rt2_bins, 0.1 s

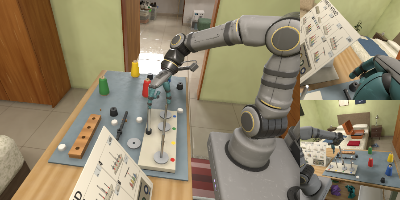R 384 -53 246, -9 28 -96, 79 60 10, 46, tips 13 -1 105, 12 78 106, 5 37 62. Base. Camera 364 497 662, 8 -80 -59, -99 -11 3

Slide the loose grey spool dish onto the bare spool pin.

0 146 126 127 132 133 132 102 128 128 128 128 128 128 128 128 128 128 128 128
